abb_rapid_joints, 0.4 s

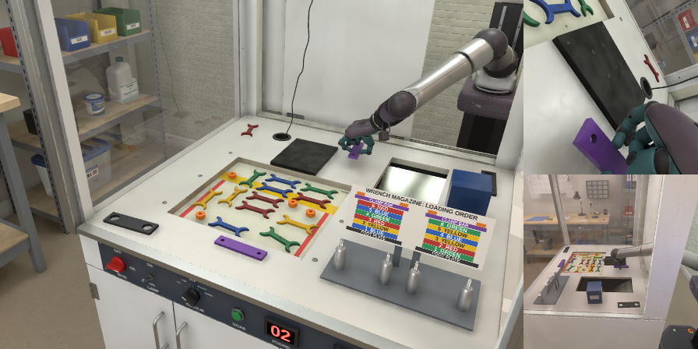R joints 7 69 -33 51 -13 60 64, 622 -344 34, -31 -7 -95, 14 -99 3, 15, tips 17 26 106, 17 67 107, 6 45 63, -10 42 56, -22 42 52. Torso joints 680. Base. Camera 1941 10 693, -77 -41 -49, -47 88 1
MoveAbsJ [6.6,69.4,-33.0,50.9,-13.5,60.0,64.4], vmax, fine, tool0;
g_MoveTo 14.9;
Set_thumb [17.2,25.7,106.5];
Set_index [17.5,66.6,107.5];
Set_middle [6.3,44.7,63.4];
Set_ring [-10.2,42.4,56.4];
Set_little [-21.8,41.7,51.6];
Set_torso [680.4];
Set_base [0.0,0.0,0.0];

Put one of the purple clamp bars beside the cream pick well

MoveAbsJ [8.9,74.7,-29.1,37.6,-15.1,56.9,51.1], vmax, fine, tool0;
g_MoveTo 0.0;
Set_thumb [16.3,28.9,104.5];
Set_index [17.7,61.7,105.5];
Set_middle [6.3,44.7,63.1];
Set_ring [-10.5,42.0,56.8];
Set_little [-21.8,41.7,50.6];
Set_base [-0.1,-0.1,0.0];
